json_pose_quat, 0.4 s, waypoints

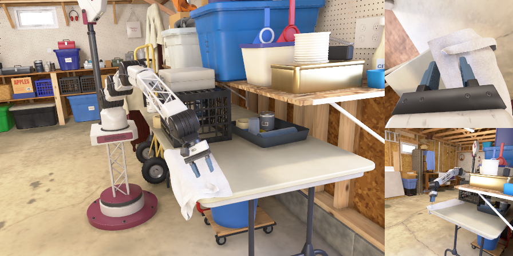R 299 -1297 819, 25 -36 -90, -88 30 -37, 44. Camera -3 -2274 1270, 25 93 -27, 96 -28 -6
{"arm": {"position": [0.299, -1.297, 0.819], "rotation": [0.004, -0.546, 0.807, -0.226], "gripper": 0.044}}

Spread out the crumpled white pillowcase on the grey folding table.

{"arm": {"position": [0.303, -1.317, 0.803], "rotation": [0.001, -0.557, 0.800, -0.223], "gripper": 0.047}}
